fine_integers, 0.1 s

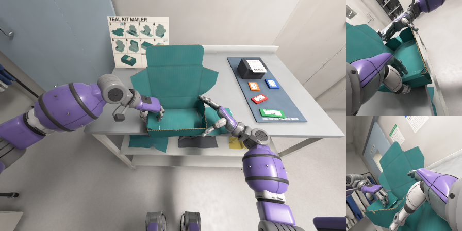R 449 -113 897, 3 98 -22, 93 5 38, 96, tips 16 -28 116, 24 130 110, 4 137 116, -14 132 110. L 457 90 871, 5 7 -100, -32 95 5, 33, tips 14 -22 125, 24 -69 126, 6 -71 126, -10 -41 64. Base. Head 0 54. Camera 150 0 1326, 58 0 -81, 0 -100 0
44929,-11314,89714,-11562,-16700,-13729,9600,1606,-2826,11575,2387,12997,11037,403,13685,11601,-1430,13180,10982,45695,9014,87086,-4925,30354,978,3330,1444,-2197,12481,2388,-6928,12561,581,-7127,12585,-997,-4076,6422,0,0,0,7,9507

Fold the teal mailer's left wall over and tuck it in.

44836,-11294,89196,-11585,-16684,-13708,9600,1936,-2825,11526,2393,13000,11034,409,13629,11591,-1615,13090,10974,45702,9002,87024,-4941,30367,973,1872,1499,-2545,12436,2386,-6936,12560,655,-6889,12520,-996,-4068,6454,-12,-11,0,29,9501
